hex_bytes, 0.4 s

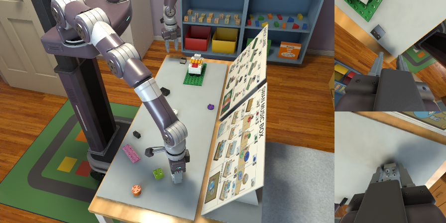R -18 841 528, -1 100 -1, 18 -1 -98, 46. L -22 787 1299, -1 100 0, -95 -1 -32, 40. Base. Camera 873, -4 70 71, 100 6 0

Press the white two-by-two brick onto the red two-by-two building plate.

8028047F980A7FA800C89800800800800800800942800800800
